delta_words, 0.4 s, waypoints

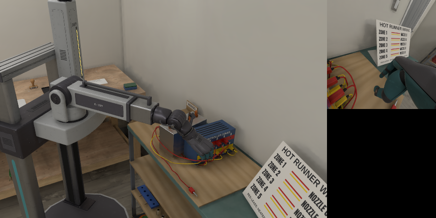R 205 880 1173, 21 94 27, 79 0 -61, 11, tips 15 27 121, 15 69 123, 6 36 87, -9 31 78, -18 32 70. Base. Camera 1884, 1 48 88, 100 -1 0

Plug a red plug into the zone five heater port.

R left 12 down 11 near 23 cw 26 close 1t500500500i499500500m501500500r501499499l500500500 B500500500
